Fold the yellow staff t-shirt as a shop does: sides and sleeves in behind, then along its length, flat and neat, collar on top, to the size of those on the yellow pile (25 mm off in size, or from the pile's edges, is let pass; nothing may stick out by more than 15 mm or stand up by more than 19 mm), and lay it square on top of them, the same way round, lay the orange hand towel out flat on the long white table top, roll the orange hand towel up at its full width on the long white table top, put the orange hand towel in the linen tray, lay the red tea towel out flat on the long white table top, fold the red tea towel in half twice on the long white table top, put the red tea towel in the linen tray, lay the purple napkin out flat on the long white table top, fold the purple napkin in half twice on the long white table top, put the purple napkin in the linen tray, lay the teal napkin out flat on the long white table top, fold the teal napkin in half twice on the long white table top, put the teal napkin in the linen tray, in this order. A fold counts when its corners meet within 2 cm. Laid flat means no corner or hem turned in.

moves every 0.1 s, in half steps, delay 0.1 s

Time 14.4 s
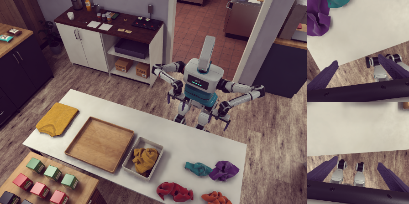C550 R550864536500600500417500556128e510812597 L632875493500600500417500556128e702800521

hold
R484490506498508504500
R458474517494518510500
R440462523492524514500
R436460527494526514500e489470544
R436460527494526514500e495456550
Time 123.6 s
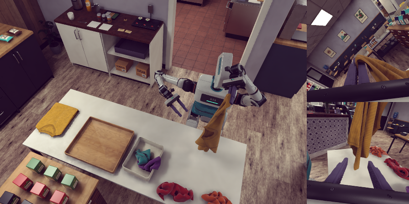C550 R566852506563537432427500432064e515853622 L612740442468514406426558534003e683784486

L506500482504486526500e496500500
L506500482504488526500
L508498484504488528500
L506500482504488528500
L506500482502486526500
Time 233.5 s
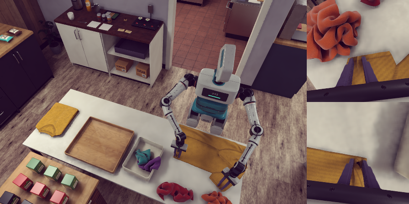C550 R552928450494599487407499537028e526835522 L632929386465591476445501584019e695844460

hold
L502504500500500500500
hold
R500500498500500500494 L502504502500500500492
hold
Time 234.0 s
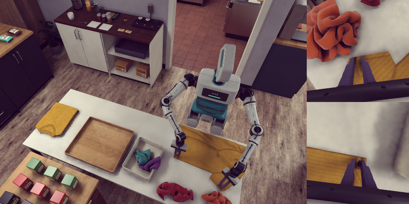C550 R552928450494599487407499537013e526835522 L632929386465590476445501584020e695844460

R502500500
L500504500500500498504
hold
hold
R500500498500500500504 L502504500502500500500
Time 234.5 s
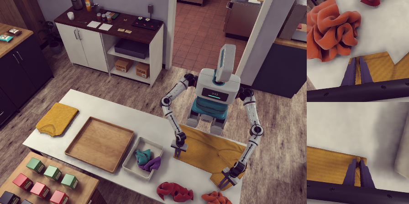C550 R552928450494599487407499537013e526835522 L632929386465591476445502584013e695844460

R500500500500500500495 L502504502502500500494
R500500500
hold
hold
hold
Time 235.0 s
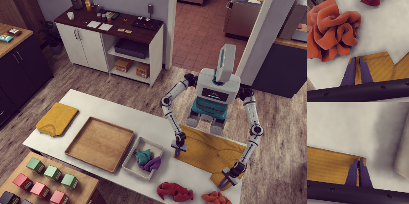C550 R552928450494599487407499537006e526835522 L632929386465591476445501584006e695844460

hold
R500500500500500500495
hold
hold
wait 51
R490490502498494494500 L502498500500498500500
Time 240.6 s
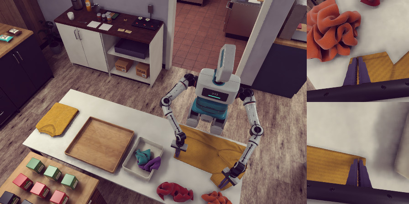C550 R552928450494599487407499537004e526835523 L632929386465591476445501584006e695844460

R480480504496488490500 L502494502498498502500
R474476506496486488500 L502488502498498502500
R476476506496488488500e472488528 L504486502498496502495
R476476504496488488500 L504488502498496502500
R476480506496486488500 L504488502498498504500
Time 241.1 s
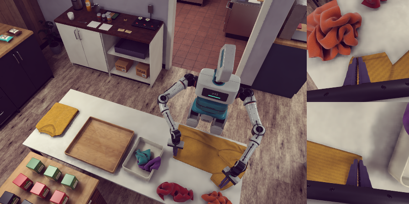C550 R547923451504598483404509527004e518832531 L632927387464590474443501582005e700842460

R474492506494488488500 L504488502500496504500
R472504506494490488500 L504488500500496502500
R472510506494488488500 L504490500500496500500
R472510504494488488500 L504490502498496500500
R472510504494490490500 L506492504498496502500
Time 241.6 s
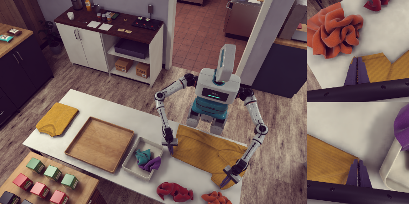C550 R540922453518596479403521514004e513836538 L634924387464589472440501580003e704840460

R474508504494490490500 L506492502500496502500
R482506504
L500498500
hold
R500498500500498500500
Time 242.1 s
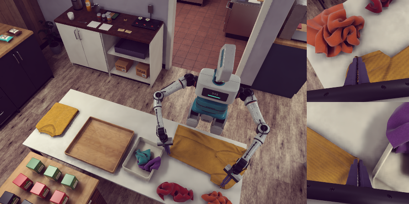C550 R535924454525594477404527508004e512838541 L634922387463588471439500579003e705839460

hold
hold
hold
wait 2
R504494506498488502500 L508482516498496500500e526476502
R508488510494476502500 L516464530498494502500e550462505
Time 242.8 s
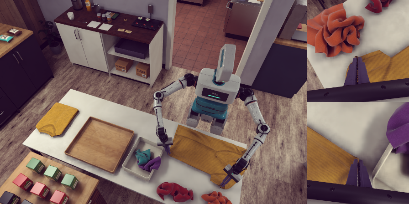C550 R535923454525594477404527506004e512838541 L634922388464588471438501579003e707837460

R510484512492472502500 L519456536498494502500
R510484512492470502500 L517460536498494502500
R510484512492470504500 L517458536498494502500
R510486514492470502500e492490512 L517460538500494502500
R510490516490472502500 L521472546500494502500
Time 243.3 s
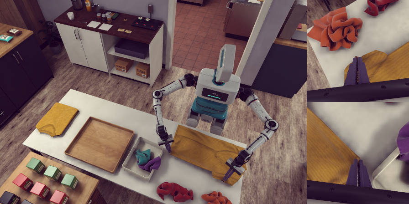C550 R538919457529593477405524478004e510836545 L639910397464587466433502574003e722829464

R510492522490472500500 L523484554498492502500
R510492524490472500500 L525488560498490502500
R510494524490472500500 L525488560500492502500e544486525
R512494524490470500500 L525490558500492502500
R512494524488470500500 L525492560498492502500
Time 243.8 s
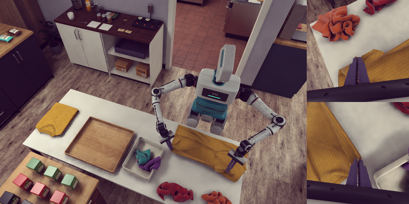C550 R541917463534591477415520452004e507836551 L646906413465585461428501569003e735826471

R510500522488472498500 L523502558498492502500
R506506522488474498500 L523512556498494502500
R508512520488472500500 L523520554498494502500
R508510520488472500500 L523522554498494502500
R508510520490472500500 L523520556500494502500
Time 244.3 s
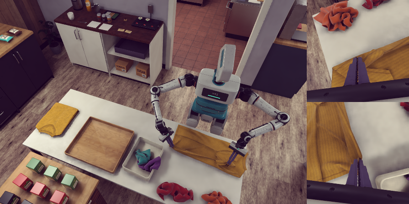C550 R544918469541588476431513428004e505839557 L653908428466583457423501564003e745829479

R508510518488474500500 L523520554500494502500
R506514516488476500500 L521524548
R504516514488478502500 L517528542500498500500
R504518512488480502500 L515528540498498500500
R504516512488482502500 L517528538498498500500
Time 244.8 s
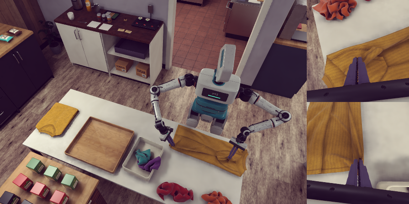C550 R545922473545586477450503414004e505842560 L658914441466583455421501561003e750832485

R504516512488482502500 L515530538
R504514510490482502500 L513528536500498500500e506504508
R504510508494488502500 L508516522
L504506508
hold
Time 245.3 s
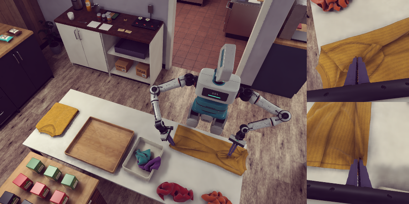C550 R546925476547585476462494408004e505843562 L661920449467582454420501560003e752833487

hold
hold
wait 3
R496492490508510500500 L488470472500502500500
R494482482514522500500 L473442442502504500500
R492478478516526500500 L467432431504504498500
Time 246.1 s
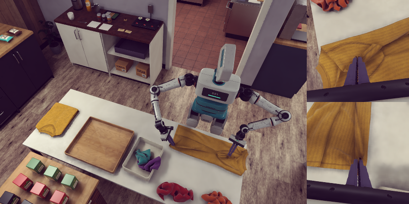C550 R546924475546586476457498410004e505842560 L659916445466582454420501561003e750831486

R490478478516526498500 L467432431502504498500
R492476478516526498500 L467432431502504498500e471470464
R494480478516526500500e504482476 L467440431502504498500e465470465
R492488476512524500500 L469468433502506498500e461484465
R490496474508522500500e504492490 L471500434502508498500e457492463
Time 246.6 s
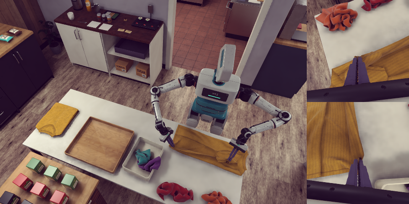C550 R544918469542588478436511424004e506838554 L650899426466584458423501564003e741825476

R488504474508522502500e508500478 L471514434502508498500
R490504472508522502500e510498474 L469512435502508496500
R490502474508522502500 L471510436502510496500
R490504478508520500500 L475514440502508498500
R494510486504512500500 L485538464500504500500
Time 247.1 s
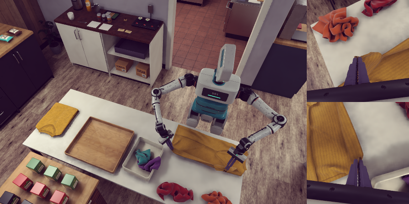C550 R541919462536590477422516440004e509838548 L642902408465586464429501571003e728825467

R498516496500502502500 L496560492
R502514508494486502500 L510548522498496502500
R508506514488472502500 L519520544496494502500
R510502518486466502500 L521506554496494502500
R510502520486464502500 L521506554498492502500
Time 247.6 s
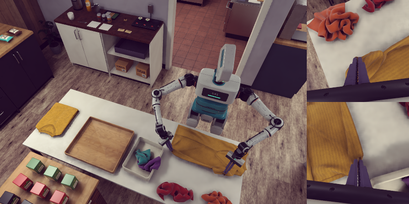C550 R541921462537590477429512431004e508840550 L643912412465585462428502569003e731829469

R508504520486464502500 L521508554498492504500
R508504518486466502500 L521506552498494504500
R508506516486468502500 L519508546498494502500
R506506514486470502500 L515512540498496502500
R506506512486472502500e496500508 L515514536496496504500
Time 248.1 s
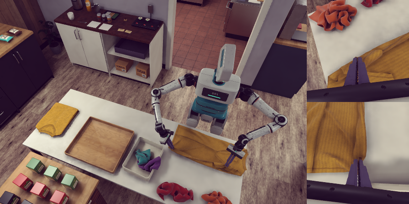C550 R544923467543588478455500411004e507842554 L649914425465583457424501565003e740832475

R508508514488472502500 L517516536496496504500e520506518
R506508514488472502500 L517516536498496502500
R506508514486472502500 L515514536498496502500
R506506512486472502500 L515514538496496502500
R506506514486472502500 L517514538496496502500
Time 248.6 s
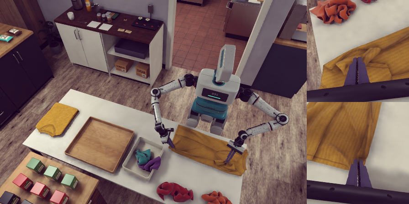C550 R545925471546586479480487403004e507844556 L653918435464581453421501562003e745834480

R506508514486472502500 L517516536498498502500
R506508512488474500500 L515514534498498502500
R504504506492484500500 L508510520498498502500
L504504506
hold
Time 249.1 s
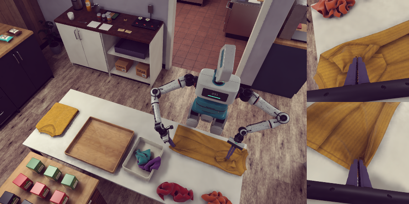C550 R547926473549585480500477403004e507846558 L656921443464579450420501560003e749836484

hold
hold
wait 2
R500500502508514500500e500490498 L498502506
R500500504516526498500e498486498 L496502514
R500500504520532498500 L496504516
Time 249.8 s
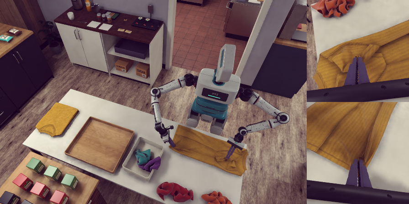C550 R547926474548585480490483402004e506844558 L656921444464579450420501560003e748836484

R500498502520532498500 L494504516
R500496500518532498500 L494500516
R500500502520532498500 L496502516
R498500504520532498500 L496502516
R500498504518532498500 L494502514
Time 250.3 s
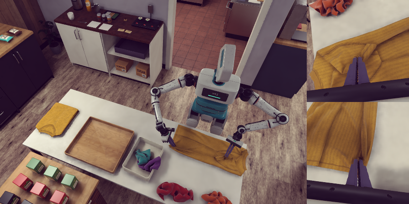C550 R547926475544588482460501408004e506842557 L655922449464579450420501560003e748838484

R500500504518534500500 L496502510
R502500504518534502515 L498500504500500500514
R502500502516528502507 L500500500500500500507
R500500502514526500517 L500500498500500500517
R500500502514526500500e500490494
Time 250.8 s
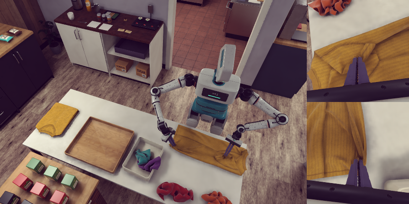C550 R547926475539591483435514425019e506841556 L654922450464579450420501560010e748838483

R502498504512524500505e500488494 L502498502500500500514
R506494516510520502500 L508494518506500496500
R507490530510516506504 L513488536512500492504
R507488534510514506500 L515484542514500490500
R508484530508514506503 L517480540516500488503
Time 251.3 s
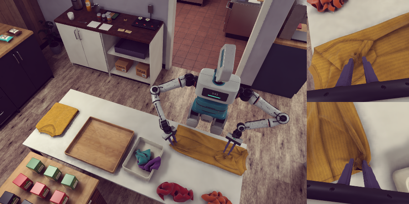C550 R548924481533593486422519440028e505837558 L657920456468584456420501560028e749836484

R516462520508518510500 L510464526518500486500
R522438508510520514504 L504444514522498484503
R526428504512522516500 L502436508524500484500
R528428502512522516503e507460466 L502434508522500484504
R528426502510522514500e509458464 L502434508522500484500
